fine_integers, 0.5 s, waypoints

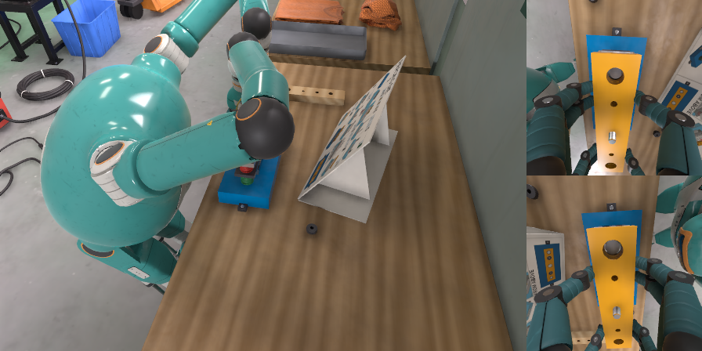R 310 -12 177, -1 -1 -100, -98 21 1, 47, tips 0 -32 145, 12 32 146, -12 32 146. L 337 118 177, -1 0 -100, 98 -21 -1, 47, tips 0 33 145, 12 -32 146, -12 -32 147. Base. Camera 342 -755 784, 1 70 -71, 100 -2 -1
30950,-1201,17700,19704,-24343,-16,4740,0,-3237,14497,1152,3211,14641,-1151,3216,14641,33672,11842,17705,-24445,-19652,119,4738,0,3252,14470,1152,-3208,14646,-1151,-3183,14655,0,0,0

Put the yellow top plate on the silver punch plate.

30912,-1162,17277,19711,-24348,-5,3250,0,105,13215,1151,458,13823,-1152,456,13824,33535,11966,17284,-24401,-19614,209,3247,0,-99,13200,1152,-450,13825,-1151,-431,13830,14,13,0
